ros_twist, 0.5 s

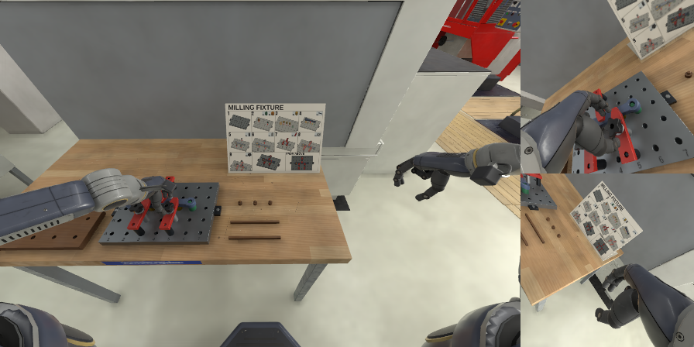R 434 -397 1093, 0 0 -100, 90 44 0, 41, tips 15 19 124, 24 74 125, 7 75 126, -10 40 66, -21 39 60. L 470 302 981, 1 0 -100, -99 -13 -1, 51, tips 15 -13 125, 23 -79 126, 6 -80 125, -10 -40 66, -21 -39 60. Base. Head 0 46. Camera 113 0 1480, 70 0 -72, 0 -100 0

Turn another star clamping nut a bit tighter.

right_twist: {linear: {x: 0.000, y: 0.000, z: 0.000}, angular: {x: 0.00, y: 0.00, z: 0.00}}
right_gripper: {position: 0.041}
right_thumb: {thumb_x: 0.000, thumb_y: 0.000, thumb_z: 0.000}
right_index: {index_x: 0.000, index_y: 0.000, index_z: 0.000}
right_middle: {middle_x: 0.000, middle_y: 0.000, middle_z: 0.000}
right_ring: {ring_x: 0.000, ring_y: 0.000, ring_z: 0.000}
right_little: {little_x: 0.000, little_y: 0.000, little_z: 0.000}
left_twist: {linear: {x: 0.000, y: -0.001, z: -0.024}, angular: {x: 0.00, y: 0.00, z: 0.01}}
left_gripper: {position: 0.051}
left_thumb: {thumb_x: 0.000, thumb_y: 0.000, thumb_z: 0.000}
left_index: {index_x: 0.000, index_y: 0.000, index_z: 0.000}
left_middle: {middle_x: 0.000, middle_y: 0.000, middle_z: 0.000}
left_ring: {ring_x: 0.000, ring_y: 0.000, ring_z: 0.000}
left_little: {little_x: 0.000, little_y: 0.000, little_z: 0.000}
cmd_vel: {linear: {x: 0.000, y: 0.000}, angular: {z: 0.000}}
head: {pan: 0.00, tilt: 0.00}
